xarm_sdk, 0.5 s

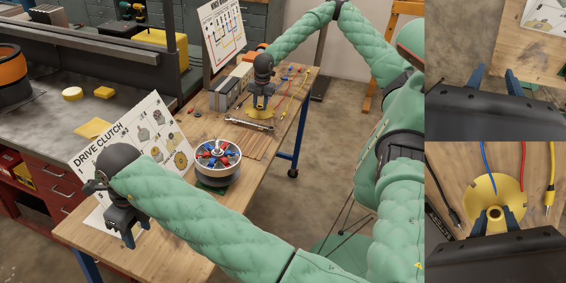R 628 -180 26, 0 0 -100, -100 -1 0, 35. L 612 724 198, 0 0 -100, 0 -100 0, 46. Base. Camera 253 1045 807, 36 -70 -61, -90 -44 -2
right.set_servo_cartesian([628.4, -179.6, 26.4, 179.9, 0.1, -89.5])
right.set_gripper_position(269)
left.set_servo_cartesian([611.9, 723.6, 197.9, 179.9, -0.1, 0.1])
left.set_gripper_position(356)
base.move(0.0, 0.0, 0.0)

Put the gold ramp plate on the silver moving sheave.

right.set_servo_cartesian([628.1, -166.5, 67.6, 180.1, 0.1, -89.5])
right.set_gripper_position(0)
left.set_servo_cartesian([611.9, 723.1, 198.2, 179.9, -0.1, 0.1])
base.move(0.0, -0.1, 0.0)
